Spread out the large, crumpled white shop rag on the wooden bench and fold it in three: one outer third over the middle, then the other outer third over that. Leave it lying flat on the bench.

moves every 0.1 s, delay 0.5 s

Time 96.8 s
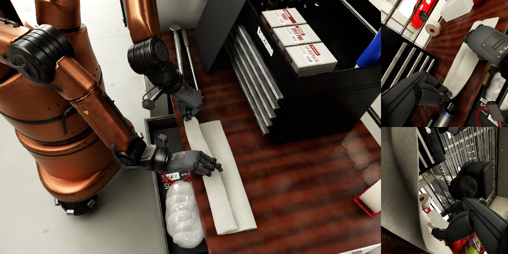C553 R516664335579559480557419486019t512518604i513561605m505537563r492533556e425597367 L500652371490599501401490505000t506461603i515460604m505462553r492463547e460566437

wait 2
R498496496501499503500t501497500i500502500
R496494492501498507500t501494500i500505500
R495493491501498508500t500495500
R495493491502498508500t500494500i500505500
R495493490502498508500i500504500 L498500500500500499500
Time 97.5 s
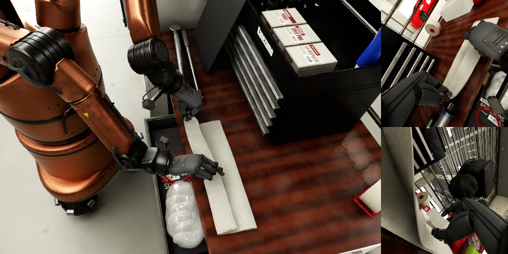C553 R517664333578559480557419485019t512518604i513561605m505537563r492533556e425597366 L500652371490599501401490505000t506461603i515460604m505462553r492463547e460566437

R494495489501498508500t500495500i500505500 L496500500500500498500
R494499488501498508500 L494500499499501496500
R494503486502498509500t500495500i500505500 L492501499499501494500
R494506486502497509500 L491503500500501493500
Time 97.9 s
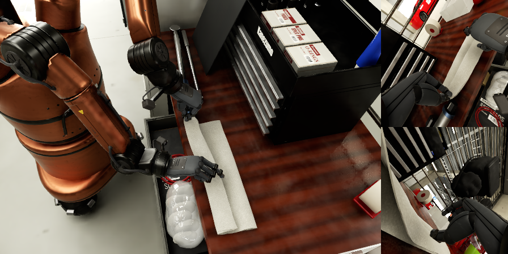C553 R515662330572567483566426485027t513512604i513567605m505537563r492533556e424591364 L500652371490599501401490505000t506461603i515460604m505462553r492463547e460566437

R493507486501497509500t500496500i500504500e497502493 L491504500500501492500
R494507486501498508500t500496500i500504500e498503495 L492504500500501491500
R495508487502498508500t500495500i500504500 L492505500500501492500
R497509489502498507500t500495500i500504500 L493506499499501493500
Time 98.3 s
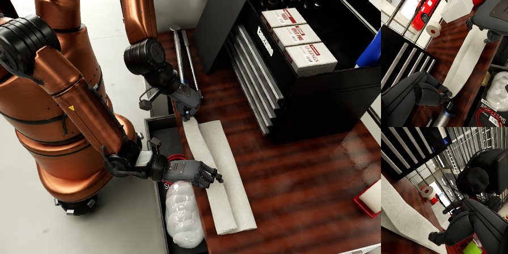C553 R512661325565575487574434486034t513508604i513571605m505537563r492533556e421587361 L499652371494600501400494506000t506461603i515460604m505462553r492463547e459564436

R499511493501499506500t500496500i500504500 L495506500499501494500
R502511495500499505500 L497504501500501495500
R503509495500499503500i500501500 L498503500500500496500
R502508497500499502500
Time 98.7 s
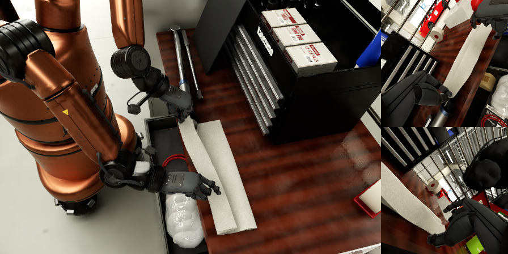C553 R509665319555583491582444487042t513502604i513577605m505537563r492533556e420589358 L495654370507600500400506507000t506461603i515460604m505462553r492463547e456562433

R502506498500500501500
R502505499
R502504499
hold
